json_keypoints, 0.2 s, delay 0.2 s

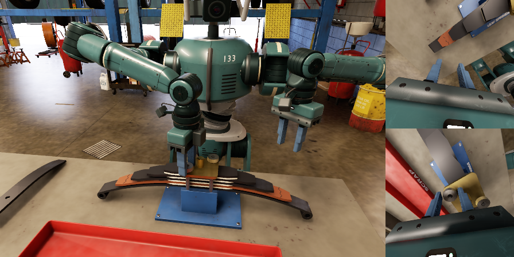R 410 -29 165, 0 0 -100, -95 30 0, 39. L 338 233 215, 0 0 -100, -72 -69 0, 39. Base. Camera 934 64 540, -88 -13 -45, -15 99 0
{"right": {"points": [410.6, -29.2, 284.9, 438.4, -38.1, 164.9, 382.3, -20.3, 165.0]}, "left": {"points": [338.2, 233.1, 335.2, 316.8, 212.5, 215.3, 359.1, 253.2, 215.1]}, "base": [0.0, 0.0, 0.000]}

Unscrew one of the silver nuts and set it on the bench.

{"right": {"points": [410.2, -29.3, 284.9, 420.2, -56.7, 164.9, 399.9, -1.4, 165.0]}, "left": {"points": [338.1, 233.3, 335.2, 316.7, 212.6, 215.3, 359.0, 253.4, 215.2]}, "base": [-0.1, -0.2, 0.000]}
